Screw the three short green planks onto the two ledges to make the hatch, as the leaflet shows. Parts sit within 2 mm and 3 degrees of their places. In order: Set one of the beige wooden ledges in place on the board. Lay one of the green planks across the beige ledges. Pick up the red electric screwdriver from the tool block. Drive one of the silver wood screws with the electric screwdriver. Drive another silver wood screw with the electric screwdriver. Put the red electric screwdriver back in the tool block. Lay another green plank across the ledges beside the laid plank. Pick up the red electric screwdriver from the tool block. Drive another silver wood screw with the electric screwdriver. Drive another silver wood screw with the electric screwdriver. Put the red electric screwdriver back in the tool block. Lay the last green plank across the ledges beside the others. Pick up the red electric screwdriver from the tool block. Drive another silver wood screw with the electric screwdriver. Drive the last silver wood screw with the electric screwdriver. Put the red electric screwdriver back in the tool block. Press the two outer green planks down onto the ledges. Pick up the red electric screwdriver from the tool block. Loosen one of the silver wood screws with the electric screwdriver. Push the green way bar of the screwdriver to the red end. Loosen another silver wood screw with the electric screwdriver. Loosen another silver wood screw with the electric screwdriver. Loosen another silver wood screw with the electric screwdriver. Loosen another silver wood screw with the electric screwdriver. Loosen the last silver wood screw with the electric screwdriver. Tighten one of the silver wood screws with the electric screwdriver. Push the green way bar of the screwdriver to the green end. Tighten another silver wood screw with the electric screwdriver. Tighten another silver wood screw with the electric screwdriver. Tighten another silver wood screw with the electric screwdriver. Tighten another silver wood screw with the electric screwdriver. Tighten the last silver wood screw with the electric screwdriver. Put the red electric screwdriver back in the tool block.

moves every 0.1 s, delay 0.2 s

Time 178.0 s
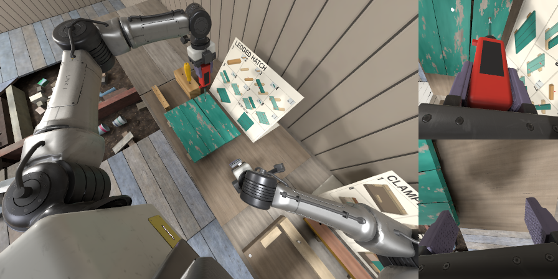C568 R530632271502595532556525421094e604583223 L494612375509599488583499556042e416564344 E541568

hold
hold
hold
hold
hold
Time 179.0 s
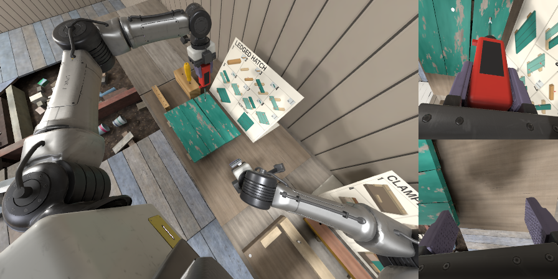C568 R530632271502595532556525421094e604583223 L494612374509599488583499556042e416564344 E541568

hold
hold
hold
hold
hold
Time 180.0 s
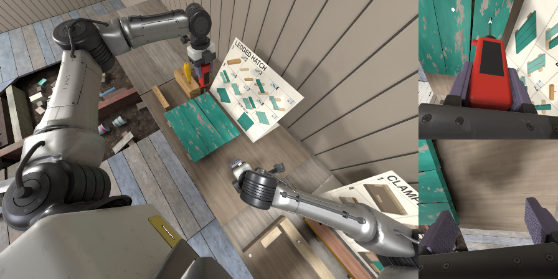C568 R530632271502595532556525421094e604583223 L494612374508599488583500556042e416564344 E541568

hold
hold
hold
hold
hold
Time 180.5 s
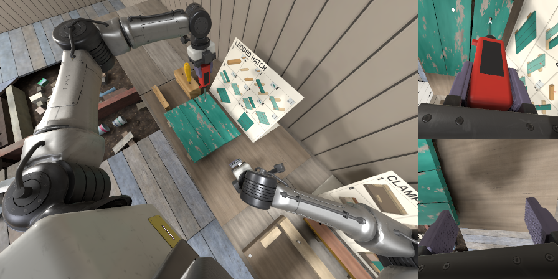C568 R530632271502595532556525421094e604583223 L494612374508599488583500556042e416564344 E541568

hold
hold
hold
hold
hold
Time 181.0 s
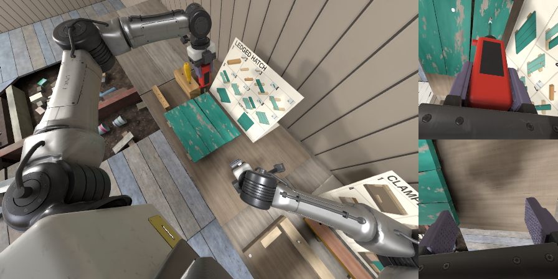C568 R530632271502595532556525421094e604583223 L494612374508599488583500556042e416564344 E541568

hold
hold
hold
hold
hold
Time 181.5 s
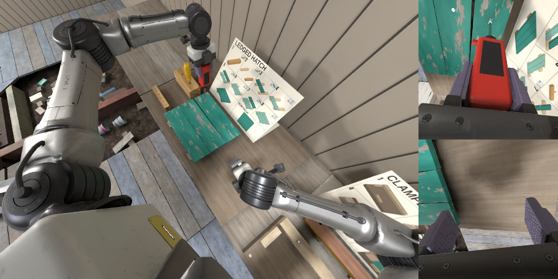C568 R530632271502595532556525421094e604583223 L494612374508599488583500556042e416564344 E541568

hold
hold
hold
hold
hold
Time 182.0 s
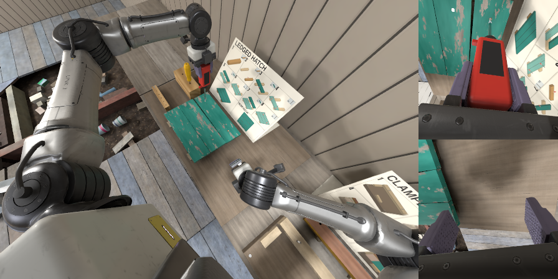C568 R530632271502595532556525421094e604583223 L494612375508599488583500556042e416564344 E541568

hold
hold
hold
hold
hold
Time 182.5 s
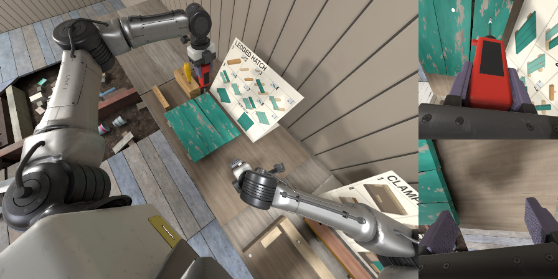C568 R530632271502595532556525421094e604583223 L494612375508599488583500556042e416564344 E541568

hold
hold
hold
hold
hold
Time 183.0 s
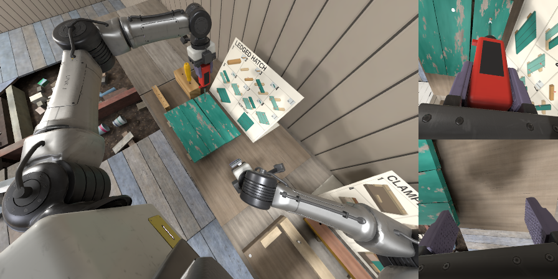C568 R530632271502595532556525421094e604583223 L494612375508599488583500556042e416564344 E541568

hold
hold
hold
hold
hold
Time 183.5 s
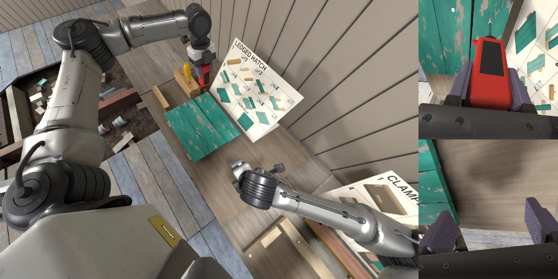C568 R530632271502595532556525421094e604583223 L494612375508599488583499556042e416564344 E541568

hold
hold
hold
hold
L499502500
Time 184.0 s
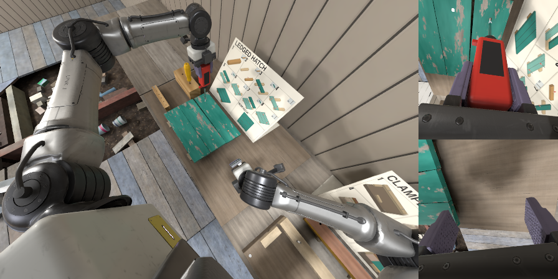C568 R530632271502595532556525421094e604583223 L494612375508599488583500556042e416564344 E541568

L499501502
L498500501
L498500500
L497500500
L497500500
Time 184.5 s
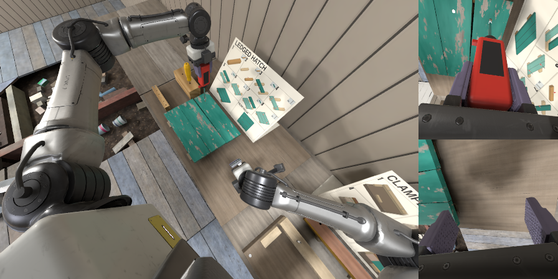C568 R530632270502595531556525421094e604583223 L493612375508599488583500556042e416564344 E541568

L497500500
L497500500
L497500500
L496500500
hold
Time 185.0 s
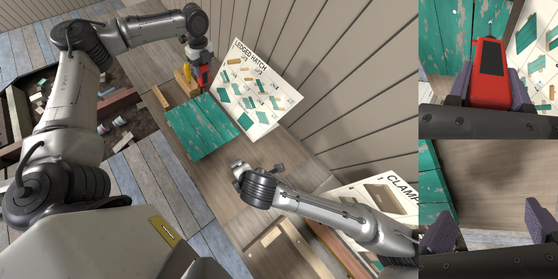C568 R530632270502595531556525421094e604583223 L492612375509599488583499556042e415564344 E541568

hold
hold
hold
hold
L502499500
